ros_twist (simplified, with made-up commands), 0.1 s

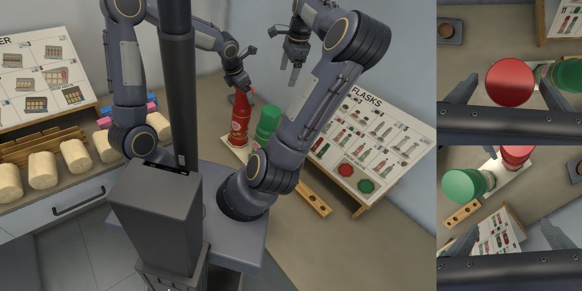R 466 -201 380, 0 1 -100, 94 33 0, 100. L 445 -56 283, 28 -31 -91, -75 -67 0, 100. Base. Camera -345 -141 819, 67 15 -73, 26 -96 4

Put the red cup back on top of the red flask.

right_twist: {linear: {x: 0.000, y: 0.000, z: 0.000}, angular: {x: 0.00, y: 0.00, z: 0.00}}
right_gripper: {position: 0.100}
left_twist: {linear: {x: -0.052, y: 0.052, z: 0.159}, angular: {x: 0.00, y: 0.00, z: 0.00}}
left_gripper: {position: 0.100}
cmd_vel: {linear: {x: 0.000, y: 0.000}, angular: {z: 0.00}}
